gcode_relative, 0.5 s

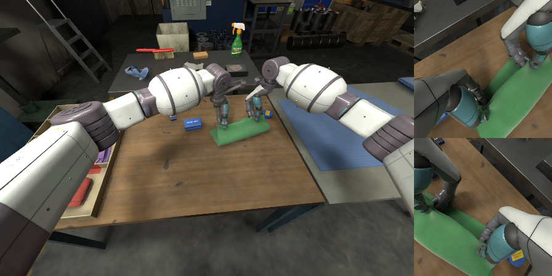R 774 -315 849, -51 -9 -86, 80 31 -51, 4, tips 21 47 153, 30 72 155, 6 71 155. L 737 -145 849, -52 -9 -85, -85 3 52, 11, tips 21 -43 153, 30 -74 155, 6 -74 154. Base. Head -6 50. Camera 205 -7 1407, 63 -6 -77, -10 -100 0

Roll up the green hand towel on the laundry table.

T1 G91 G1 X3.4 Y1.3 Z6.0 A1.8 B-10.0 C-0.4 S18.2
T1 M100 (thumb) 0.1 -9.4 1.1
T1 M100 (index) 0.1 -0.1 -0.3
T1 M100 (middle) -0.1 5.2 0.1
T2 G91 G1 X3.8 Y0.4 Z6.7 A1.9 B-10.9 C-0.2 S23.9
T2 M100 (thumb) 0.6 4.3 0.2
T2 M100 (index) -0.2 -5.0 0.0
T2 M100 (middle) 0.0 -5.3 0.5
